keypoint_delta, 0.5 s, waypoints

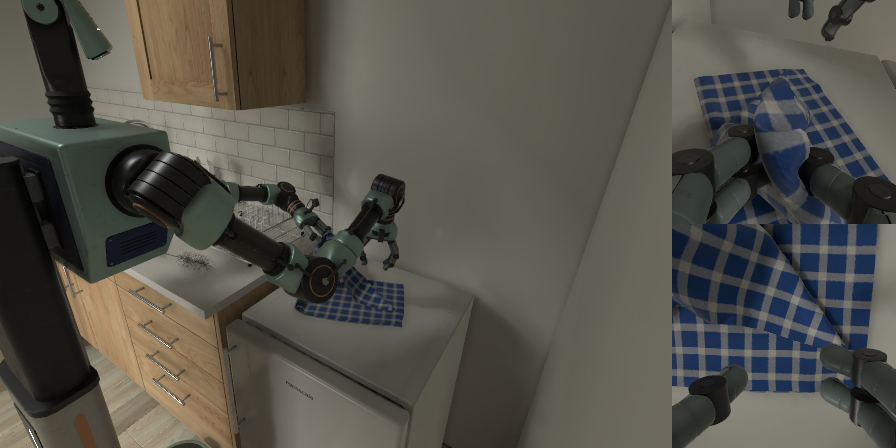R 126 522 899, -6 99 14, 99 7 -10, 44, tips 0 -31 146, 12 30 147, -12 30 147. L -16 531 1036, 67 49 -55, -56 -15 -81, 0, tips 0 6 147, 12 -6 147, -12 -6 148. Camera 683, 1 41 91, 100 -2 0

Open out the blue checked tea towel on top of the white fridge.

R524547473518506506500501436t500500500i500500500m500500500 L500500500497499496502500503t500473484i500521489m500521489
